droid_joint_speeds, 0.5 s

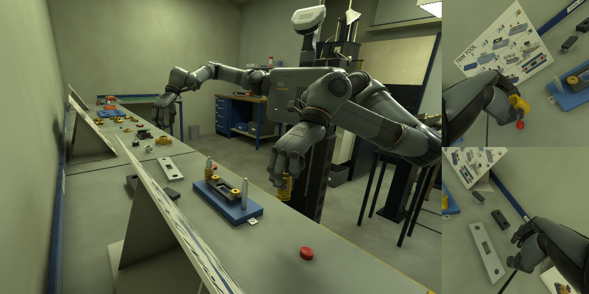R joints 48 100 -51 124 79 -45 32, 563 -318 1037, 1 0 -100, 97 26 1, 29, tips 17 24 123, 26 70 125, 6 70 125, -13 40 67. L joints 26 55 -18 120 44 -84 38, 584 255 1011, 0 0 -100, -100 8 0, 24, tips 17 -26 123, 25 -66 125, 6 -65 124, -13 -42 57. Torso joints 659. Base. Camera 998 480 1232, -65 -69 -31, -73 68 2

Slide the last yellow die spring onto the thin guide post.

[0.00, 0.00, 0.00, 0.00, 0.00, 0.00, 0.01, 0.70, 0.000, 0.000, 0.000, 0.000, 0.000, 0.000, 0.000, 0.000, 0.000, 0.000, 0.000, 0.000, 0.45, -0.35, -0.44, -0.05, -0.34, -0.42, 0.59, 0.91, 0.000, 0.000, 0.000, 0.000, 0.000, 0.000, 0.000, 0.000, 0.000, 0.000, 0.000, 0.000, 0.000, 0.000, 0.000, 0.000]
